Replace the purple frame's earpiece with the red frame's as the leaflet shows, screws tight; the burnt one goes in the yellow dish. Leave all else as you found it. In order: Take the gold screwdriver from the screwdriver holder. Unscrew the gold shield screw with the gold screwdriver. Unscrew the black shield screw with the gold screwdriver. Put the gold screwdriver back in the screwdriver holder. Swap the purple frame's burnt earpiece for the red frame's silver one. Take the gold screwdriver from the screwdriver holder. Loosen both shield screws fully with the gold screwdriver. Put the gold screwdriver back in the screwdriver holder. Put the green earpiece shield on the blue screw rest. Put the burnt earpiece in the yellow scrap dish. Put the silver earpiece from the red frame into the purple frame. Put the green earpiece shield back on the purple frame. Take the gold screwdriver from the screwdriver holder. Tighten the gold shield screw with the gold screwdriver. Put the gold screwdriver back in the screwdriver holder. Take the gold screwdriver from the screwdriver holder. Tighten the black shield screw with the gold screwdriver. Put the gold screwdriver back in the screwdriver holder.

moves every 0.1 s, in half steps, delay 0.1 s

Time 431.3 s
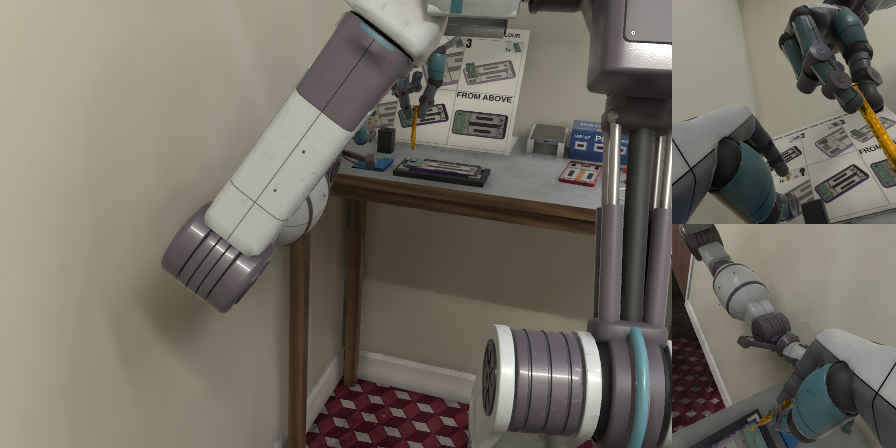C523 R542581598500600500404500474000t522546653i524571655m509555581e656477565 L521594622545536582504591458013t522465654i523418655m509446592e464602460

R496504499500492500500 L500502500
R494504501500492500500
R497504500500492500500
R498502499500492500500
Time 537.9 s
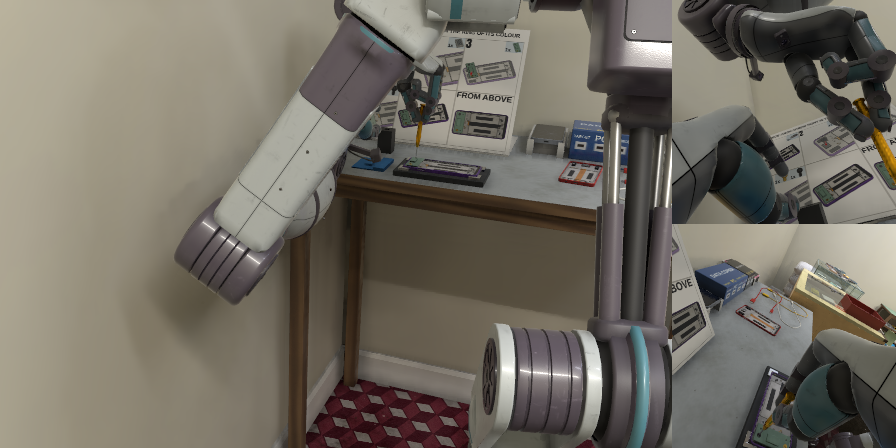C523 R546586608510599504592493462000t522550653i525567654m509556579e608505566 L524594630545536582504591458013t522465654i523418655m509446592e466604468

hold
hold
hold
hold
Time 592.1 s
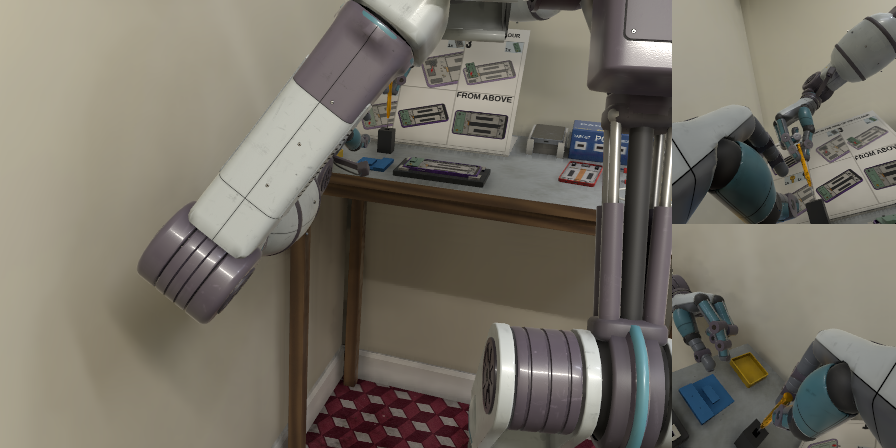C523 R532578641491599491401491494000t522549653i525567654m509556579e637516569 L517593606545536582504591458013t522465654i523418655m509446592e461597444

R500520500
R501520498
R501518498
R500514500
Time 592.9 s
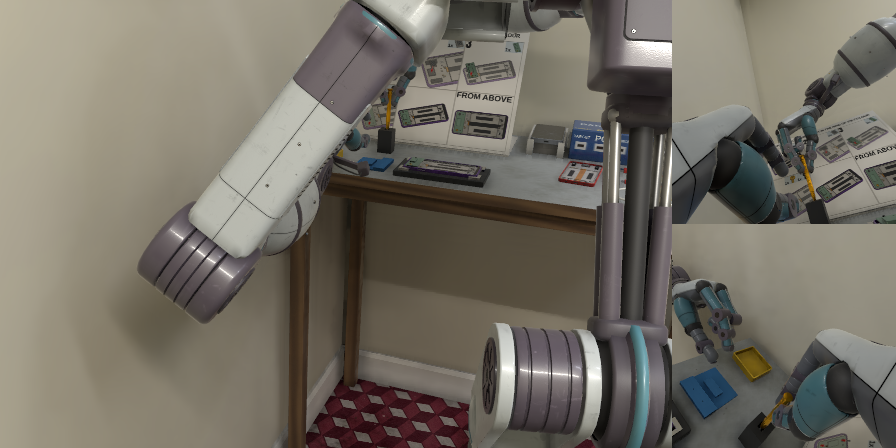C523 R532584641491599491401491494000t522549653i525567654m509556579e636519569 L517593606545536582504591458013t522465654i523418655m509446592e461597444

hold
R498500499
R497502498
hold
R500504500
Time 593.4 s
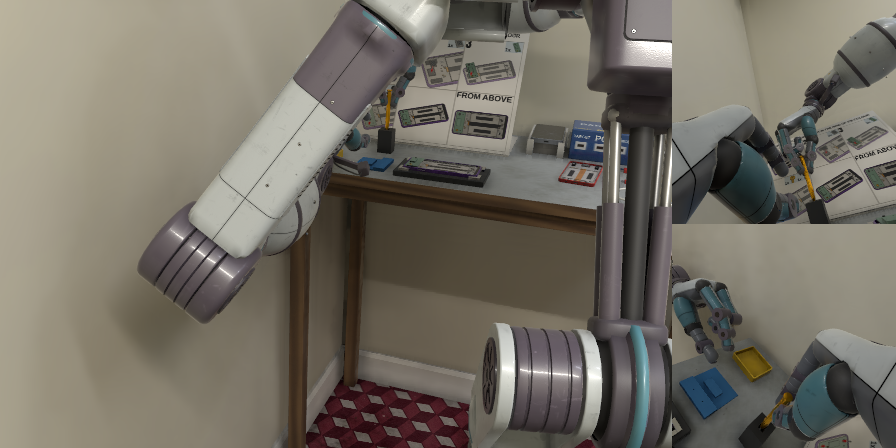C523 R532585640491599491401491494000t522549653i525567654m509556579e636519568 L517593606545536582504591458013t522465654i523418655m509446592e461597444

R500506500
R500508500
R499506502
R500506500
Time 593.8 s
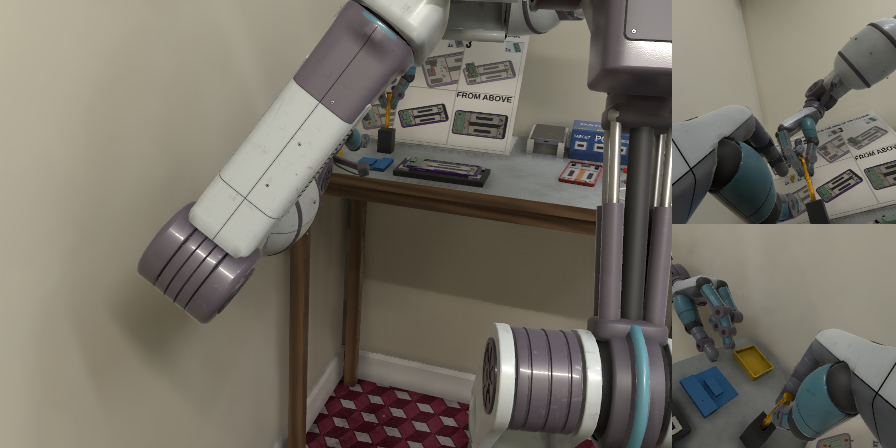C523 R532586640491599491401491494000t522549653i525567654m509556579e636520568 L517593606545536582504591458013t522465654i523418655m509446592e461597444

R500504500
hold
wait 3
R500506500
R500510500
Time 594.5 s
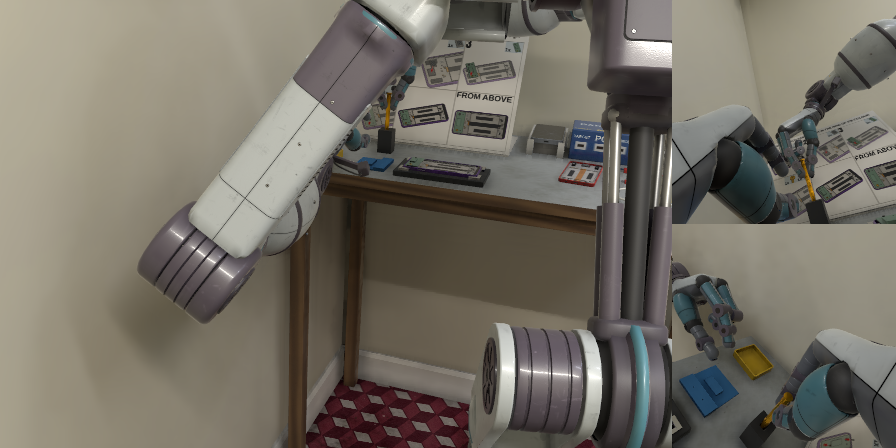C523 R532587640491599491401491494000t522549653i525567654m509556579e636520568 L517593606545536582504591458013t522465654i523418655m509446592e461597444

R500512500t501508498i501492497
R500510500t501504499i501496499m500499502
Rt500499500i500501500m500499507
Rt500495501i499506501m500498509
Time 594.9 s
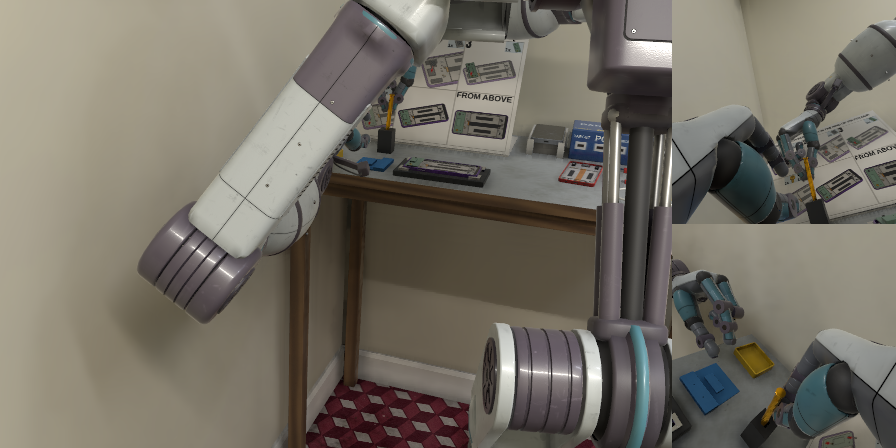C523 R532588641491599491401491494000t522552652i525564654m509556579e635521568 L517593606545536582504591458013t522465654i523418655m509446592e461597444

Rt500491501i499509501m500499509
Rt500491501i499509501m500500506
Rt500491500i499509500m500501504
Rt500494500i499506500
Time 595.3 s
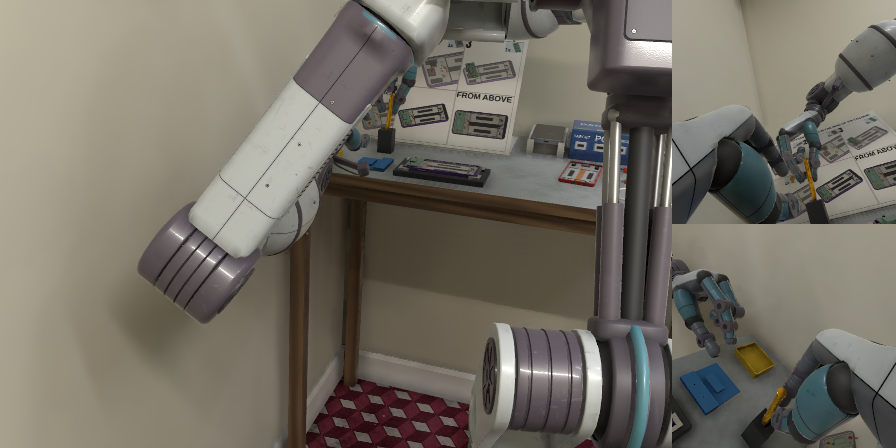C523 R532589640491599491401491494000t521544653i524572655m509554590e635522568 L517593606545536582504591458013t522465654i523418655m509446592e461597444

Rt500496500m500500502
hold
hold
hold
R498498499503500500500
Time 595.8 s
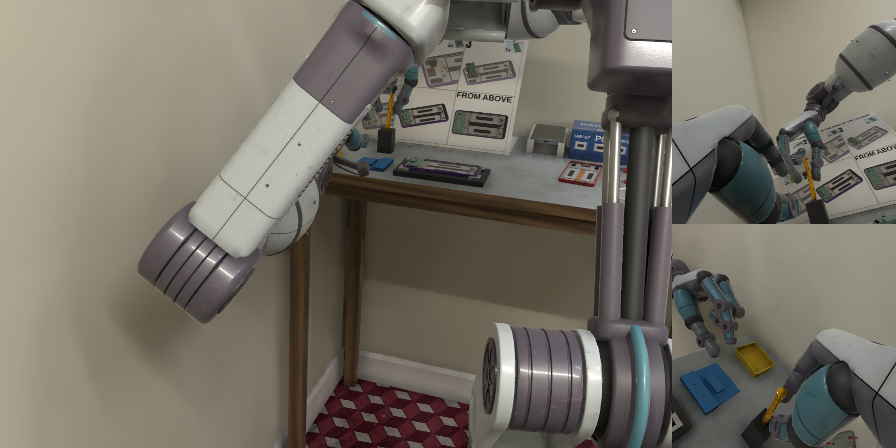C523 R532589640491599491401491494008t521538653i524578655m509554593e635522568 L517593606545536582504591458013t522465654i523418655m509446592e461597444

R500496497506500499500
R501492496508500499500
R501492496508500499500
R501492496508500499500
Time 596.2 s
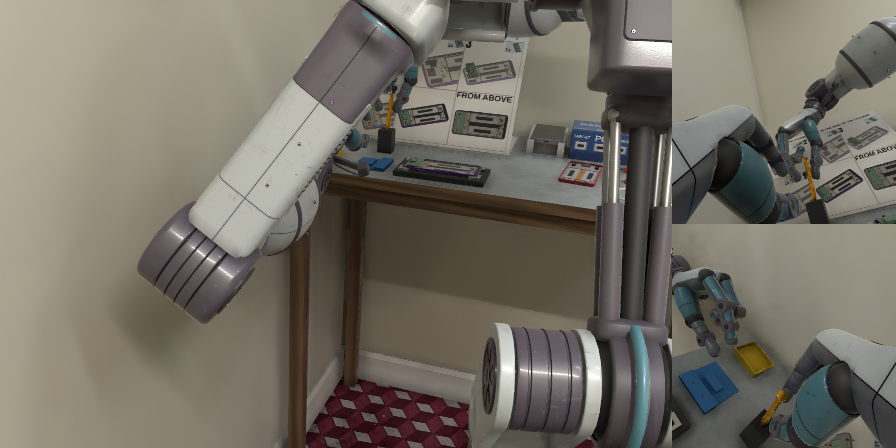C523 R532587640492600495400492494008t521538653i524578655m509554593e638520568 L517593606545536582504591458013t522465654i523418655m509446592e461597444

R500492497507500497500
R498494499
hold
hold
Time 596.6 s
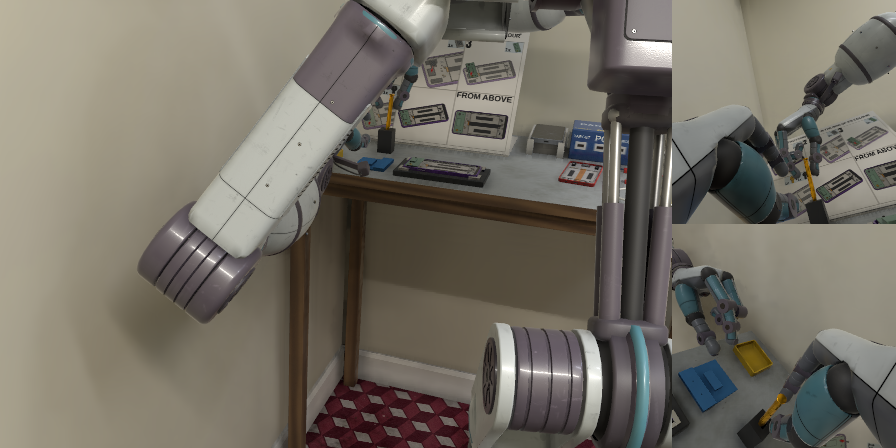C523 R532586640494600499400494494008t521538653i524578655m509554593e640518569 L517593606545536582504591458013t522465654i523418655m509446592e461597444

hold
R501498498503500502500
R501498496506500502500
R505496493506500502500
R505494493506500502500
